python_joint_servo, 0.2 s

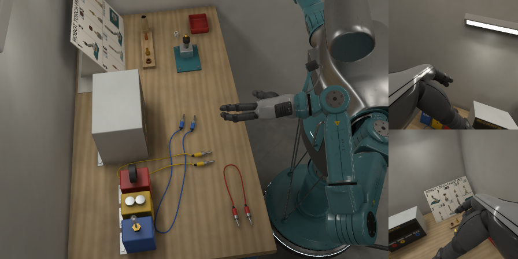R joints -8 72 80 127 96 -91 84, 370 -404 362, 49 65 -58, 78 -63 -5, 72, tips 15 -12 123, 16 105 124, 6 44 74. L joints 111 60 -45 139 65 -91 123, 446 179 432, 59 -65 -48, -80 -56 -22, 96, tips 15 12 123, 21 -106 124, 4 -106 125. Torso joints 251. Base. Camera 617 845 1244, -4 -59 -80, -99 11 -3
right.servo_j([-0.131, 1.249, 1.397, 2.217, 1.673, -1.583, 1.461])
right.gripper.move(0.072)
right.move_thumb(0.015, -0.012, 0.123)
right.move_index(0.016, 0.105, 0.124)
right.move_middle(0.006, 0.044, 0.074)
left.servo_j([1.937, 1.045, -0.783, 2.422, 1.136, -1.587, 2.151])
left.gripper.move(0.096)
left.move_thumb(0.015, 0.012, 0.123)
left.move_index(0.021, -0.106, 0.124)
left.move_middle(0.004, -0.106, 0.125)
torso.move(0.251)
base.move(0.000, 0.000, 0.000)

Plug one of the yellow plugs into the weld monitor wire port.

right.servo_j([-0.126, 1.229, 1.372, 2.241, 1.685, -1.532, 1.423])
right.gripper.move(0.068)
right.move_thumb(0.015, -0.008, 0.124)
right.move_index(0.015, 0.101, 0.125)
